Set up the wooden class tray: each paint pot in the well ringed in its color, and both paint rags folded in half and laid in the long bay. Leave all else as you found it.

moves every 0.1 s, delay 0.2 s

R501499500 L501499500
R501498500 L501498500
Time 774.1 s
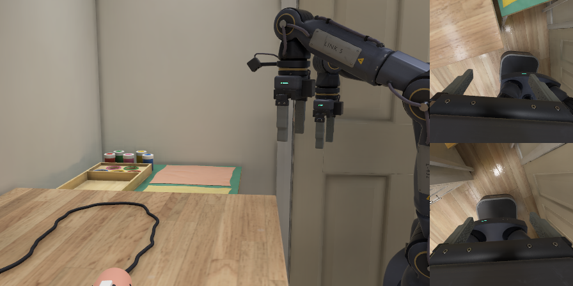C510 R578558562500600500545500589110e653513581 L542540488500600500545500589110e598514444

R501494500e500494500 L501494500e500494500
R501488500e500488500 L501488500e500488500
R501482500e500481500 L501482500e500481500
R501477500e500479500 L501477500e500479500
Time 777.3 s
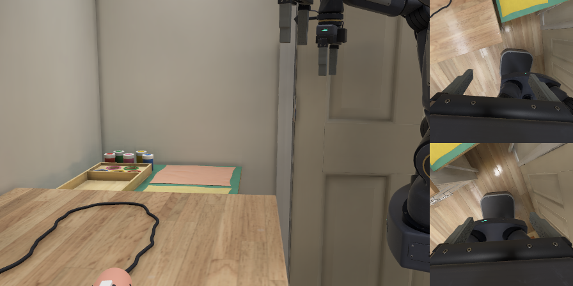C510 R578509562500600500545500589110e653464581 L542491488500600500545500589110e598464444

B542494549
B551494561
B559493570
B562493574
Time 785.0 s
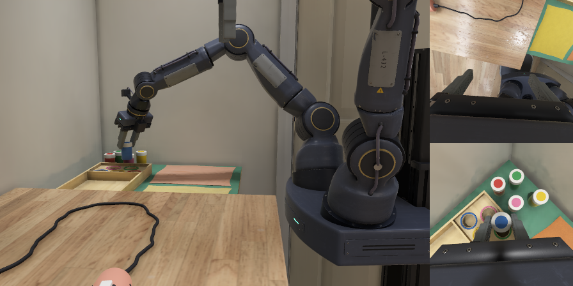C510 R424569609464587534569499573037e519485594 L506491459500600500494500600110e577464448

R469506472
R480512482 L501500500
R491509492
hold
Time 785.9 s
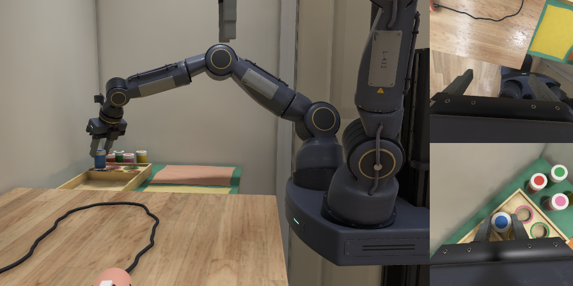C510 R408572595464587535569500573037e505500584 L506491459500600500494500600110e577464448

R501513501
R501513500
R501512500
R501512500500500500514
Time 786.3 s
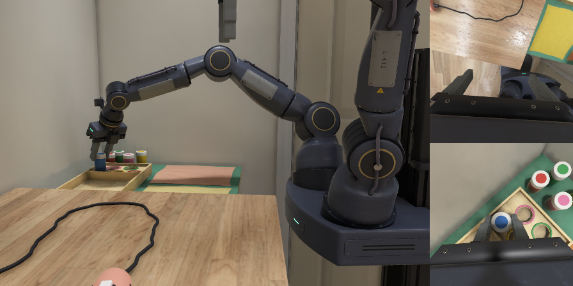C510 R408576595464587534569500573037e504501584 L506491459500600500494500600110e577464448

R501507500500500500509
hold
hold
hold
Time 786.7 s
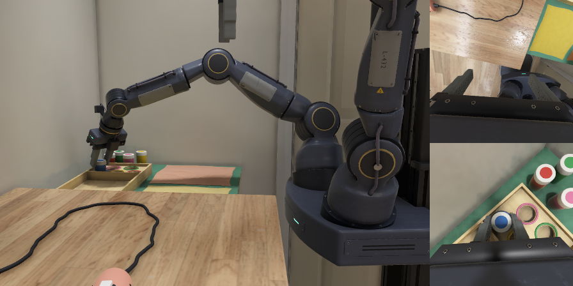C510 R408580595464587535569500573037e503503583 L506491459500600500494500600110e577464448

hold
R501497500
R501487500
R501477503
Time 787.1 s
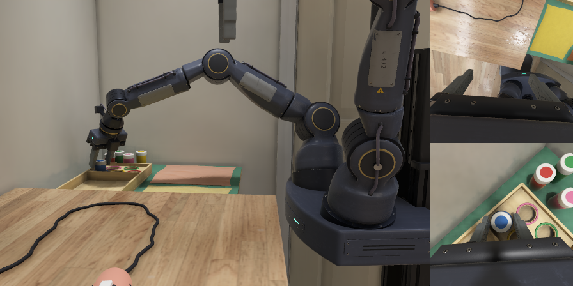C510 R408581595464587535569500573046e503503583 L506491459500600500494500600110e577464448

R503472514500503501500
R505476527500507500503
R507486541500510500500
R508496549500512500500
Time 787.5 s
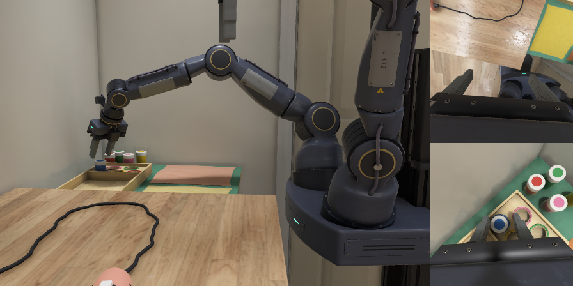C510 R409572598464586536570500571046e505500584 L506491459500600500494500600110e577464448

R509502553500513500500
R509501553500514500500
R509501553500514500500
R509501550500513500500
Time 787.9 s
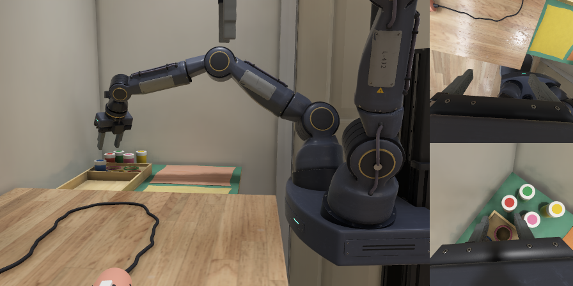C510 R411570618471587541581500558049e505501590 L506491459500600500494500600110e577464448

R508501543500511500500
R506501532500508500503
R504500518
hold
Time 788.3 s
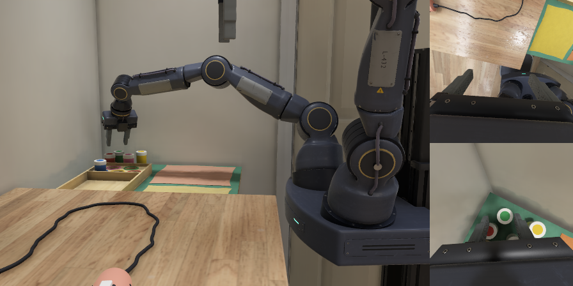C510 R414571637479587545590500543049e503507597 L506491459500600500494500600110e577464448

hold
hold
hold
hold
R501506499
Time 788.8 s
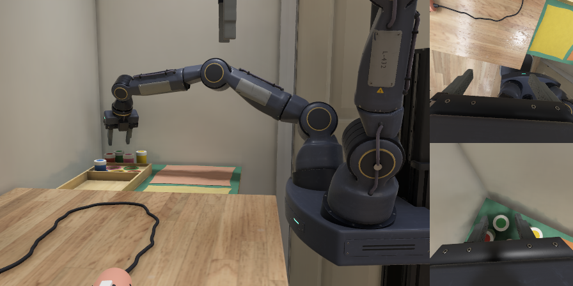C510 R414571640479587545591500542052e503509598 L506491459500600500494500600110e577464448

R500512499
R500517498
R500517499
R501516498
R501515499
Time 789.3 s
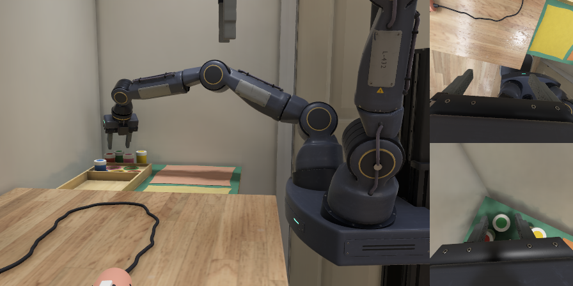C510 R414576640480587545591500542052e502511598 L506491459500600500494500600110e577464448

R501509499
hold
hold
R501499499500500500479
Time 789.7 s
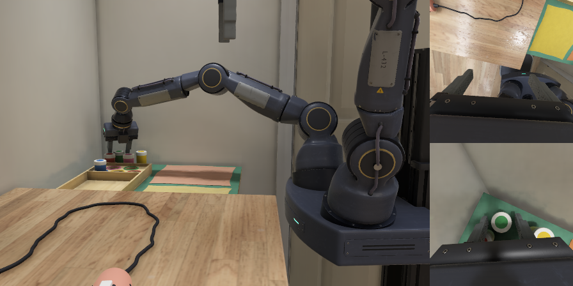C510 R414582639480587545591500542052e501513598 L506491459500600500494500600110e577464448

hold
hold
R501498500
hold
hold
